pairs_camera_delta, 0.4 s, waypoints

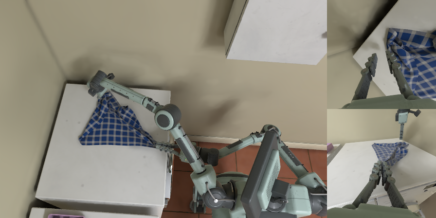R -16 169 1206, -93 -15 33, 34 -69 64, 2. L -342 -78 1333, -29 18 94, 77 63 11, 28. Camera 2070, 3 -47 -88

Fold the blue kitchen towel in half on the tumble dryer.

R: position x=+0 y=+0 z=+0 grip=-1 | L: position x=-22 y=+27 z=-40 rotation rx=+2.2 ry=-1.8 rz=-15.4 grip=-2
